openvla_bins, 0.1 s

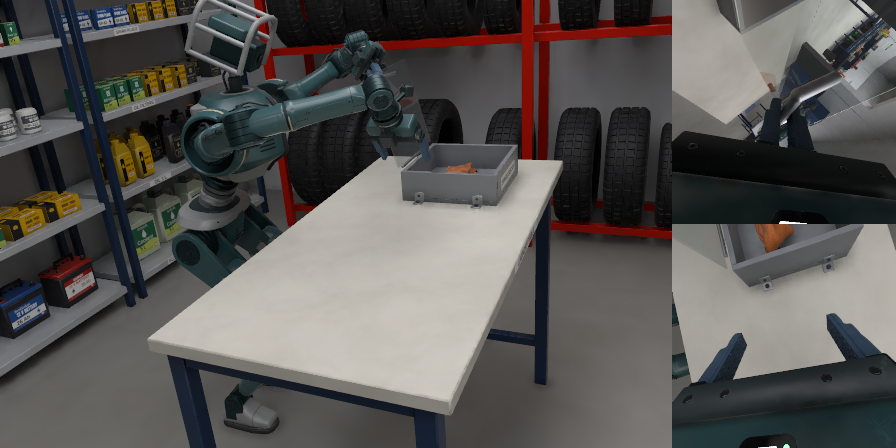R 166 -166 1505, 36 56 74, 86 9 -49, 100. L 122 -407 1774, 28 71 -64, 46 -69 -57, 10. Base. Camera 1410, -11 -92 -37

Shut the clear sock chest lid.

128 128 128 128 128 128 232 132 127 125 130 127 126 0 128 128 128
